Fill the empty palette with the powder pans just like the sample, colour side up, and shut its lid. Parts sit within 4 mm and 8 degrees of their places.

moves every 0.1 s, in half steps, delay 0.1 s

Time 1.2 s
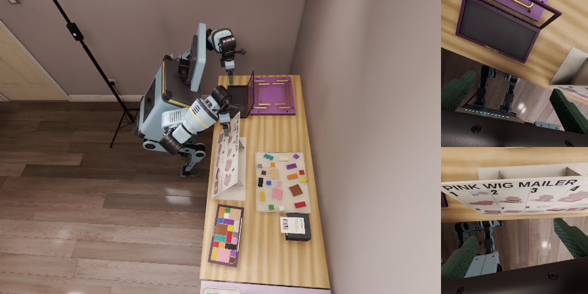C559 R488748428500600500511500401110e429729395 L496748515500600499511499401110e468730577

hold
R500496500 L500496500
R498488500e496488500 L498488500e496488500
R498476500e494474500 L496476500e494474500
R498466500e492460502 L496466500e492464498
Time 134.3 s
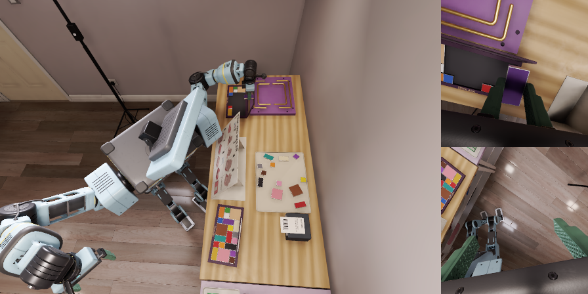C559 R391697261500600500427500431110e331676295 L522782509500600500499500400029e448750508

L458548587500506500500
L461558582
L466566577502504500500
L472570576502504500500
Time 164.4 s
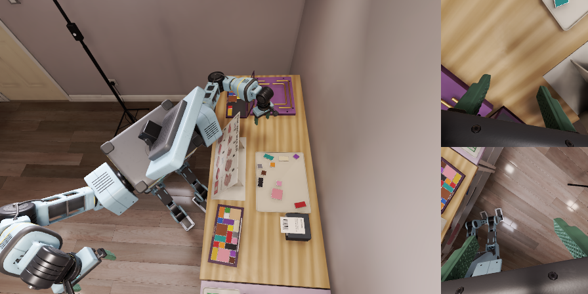C559 R391697261500600500427500431110e331675295 L544793460500600500410500457069e483749505

L553542415500536498500
L555542414500538498500
L555544416500536498500
L555546416498534500500
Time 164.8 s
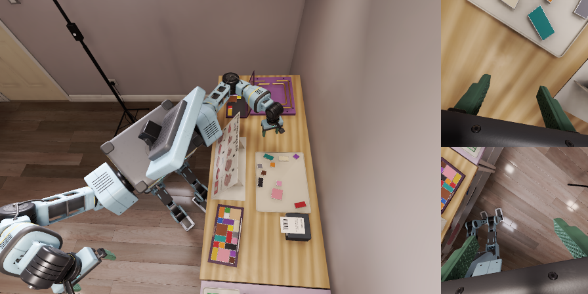C559 R391697261500600500427500431110e331675295 L555802441500600500402500483069e502746497

L556548418498532500500
L556550420500530498500
L552550429500522498500
L546546441500512498500
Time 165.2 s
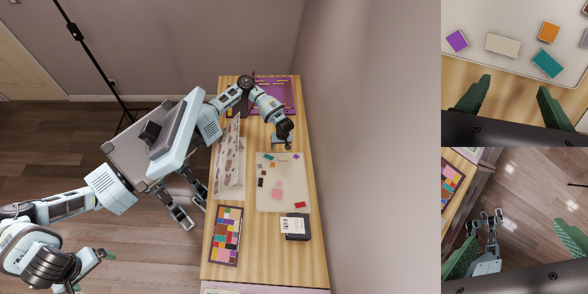C559 R391697261500600500427500431110e331675295 L567813424500600500400500504069e520739483

L534538460498506498500
L521530475
L510516490
L503504497
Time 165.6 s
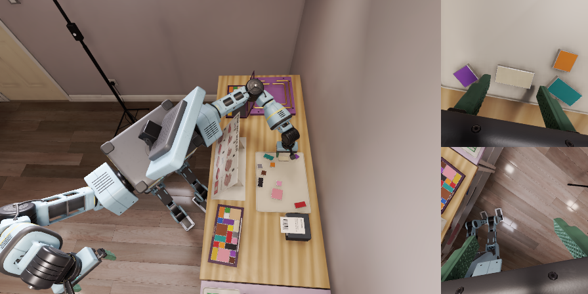C559 R391697261500600500427500431110e331675295 L572820418500600500400500507069e527737475

hold
hold
L500510502
L499520504500498500500
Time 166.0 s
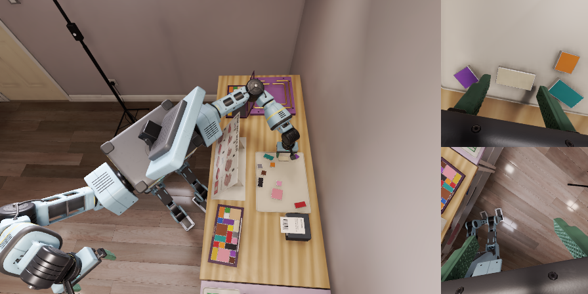C559 R391697261500600500427500431110e331675295 L572820418500600499400500507069e527737475

L498522502
L500518500
L500512500
L500506500
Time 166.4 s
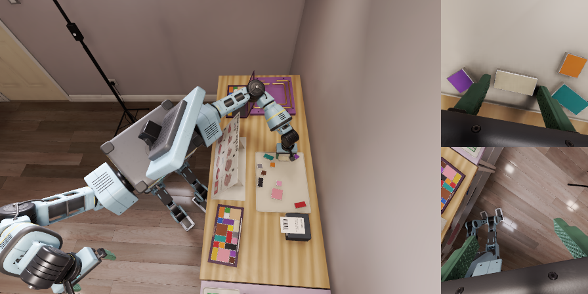C559 R391697261500600500427500431110e331675295 L572824418500600500400500506069e528737473

L500502500
hold
hold
L500500500500500500486
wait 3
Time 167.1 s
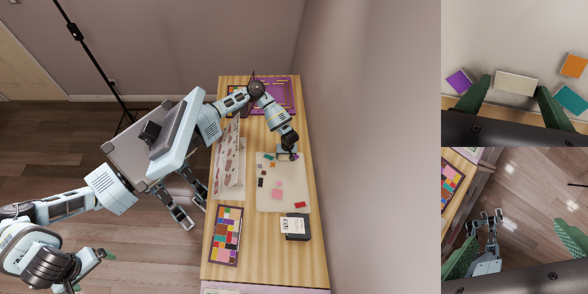C559 R391697261500600500427500431110e331675295 L572825418500600500400500506065e528737473

hold
hold
L498492502
L497474505500500500495
L489456515
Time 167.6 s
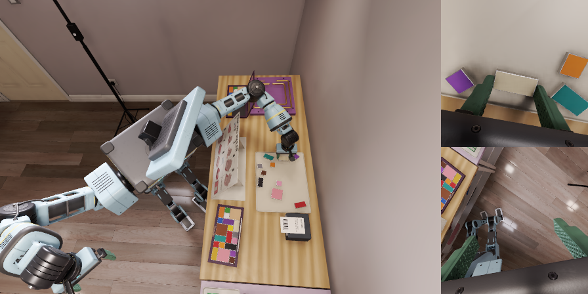C559 R391697261500600500427500431110e331675295 L572823419500600500400500506059e527737475

L476442532500496500500
L464436551500488500500
L456434563500480502500
L450434570500472502500
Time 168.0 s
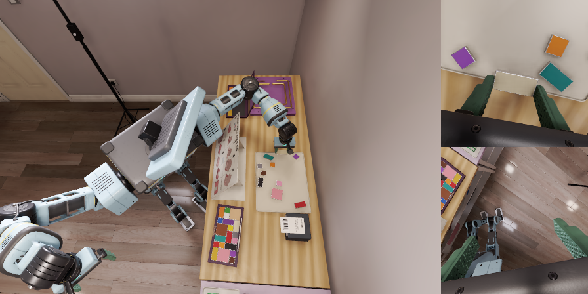C559 R391697261500600500427500431110e331675295 L566811427501600499400501500059e515743488

L448436573502470502500
L447440575502468502500
L445446578500464502500
L446454581500462502500
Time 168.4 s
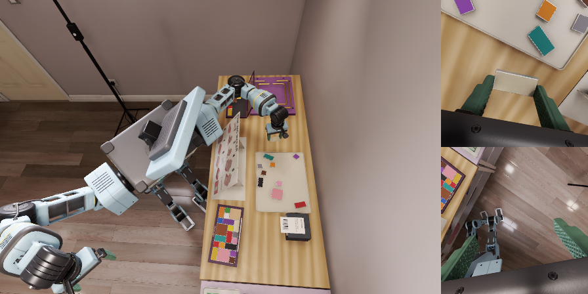C559 R391697261500600500427500431110e331675295 L555797442501600499403501477059e498752498

L449456583500462502500e423510533
L448460581500464502500e420482536
L448464581502464502500e419478532
L450466579502462500500e419492524
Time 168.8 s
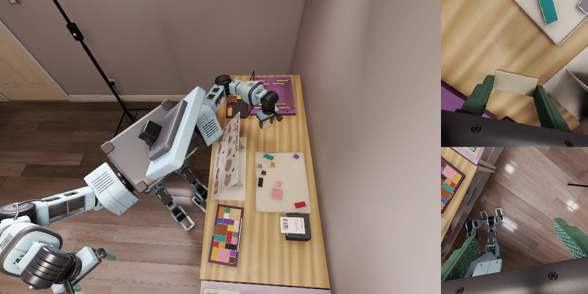C559 R391697261500600500427500431110e331675295 L544788460500600499413500452059e481751505

L450470579500462500500e420496518
Re500500502 L450476579500464502500e418482516
L448482581500464502500e417476512
Re500502498 L449486583500462500500e419492505
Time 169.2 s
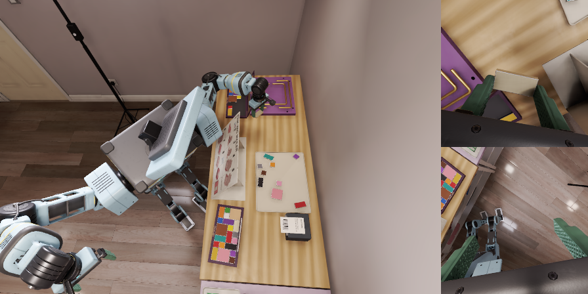C559 R391697261500600500427500431110e331675296 L533782477500600500429500429059e463748509

L449490583500464500500
L449498587500464502500
L452506590500462502500
L459522593502464500500
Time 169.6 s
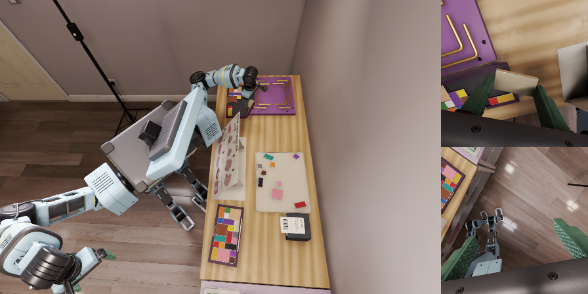C559 R391697261500600500427500431110e331675295 L522780496500600499452499413059e447749508

L470538595502464500500
L480552595500466500500
L492562592500468500500
L498566586502470500500
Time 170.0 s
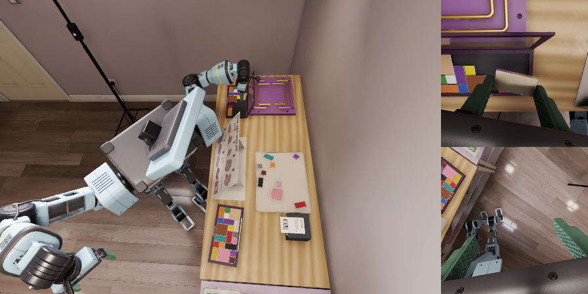C559 R391697261500600500427500431110e331675295 L515789516500600499476499403059e441753506

L503568581502472500500
L507572576502480500500
L508576574
L506574566502498500500
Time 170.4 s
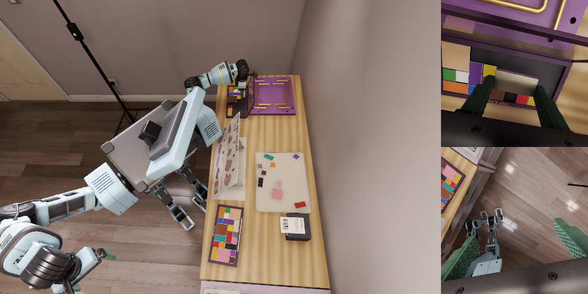C559 R391697261500600500427500431110e331675295 L516805533500600499494499400059e445757506

L507568558
L507556543
L510544528
L509530512
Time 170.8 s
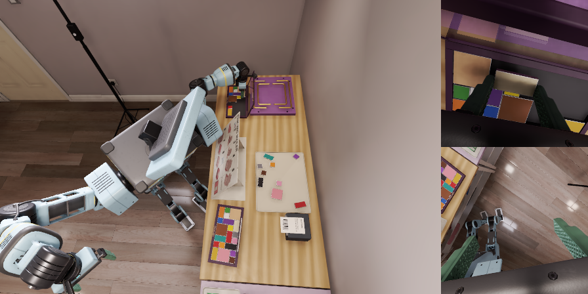C559 R391697261500600500427500431110e331675295 L517818545500600500494500400059e451761505

hold
hold
L500498500
hold
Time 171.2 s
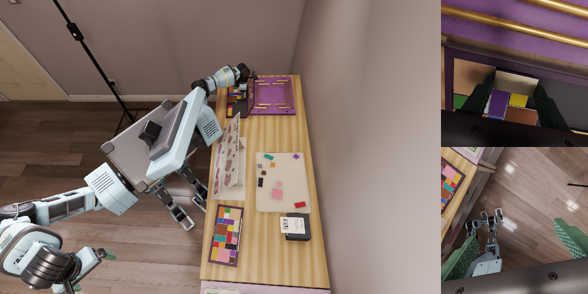C559 R391697261500600500427500431110e331675295 L518821546500600500494500400059e452762505

hold
L500504500
L500508498
L500510498
L500510498
